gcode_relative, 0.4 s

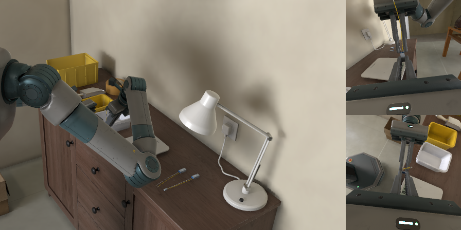R 455 -357 143, 26 45 -86, 87 -49 0, 12. L 467 -336 113, -49 -85 -21, -87 50 0, 12. Camera -1080 -758 1114, 86 8 -50, 14 -99 8

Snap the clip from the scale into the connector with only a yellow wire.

T1 G91 G1 X0.5 Y1.5 Z-4.9 A0.0 B0.0 C0.0 S0.5
T2 G91 G1 X-0.2 Y-0.4 Z0.5 A0.0 B0.0 C0.0 S0.0
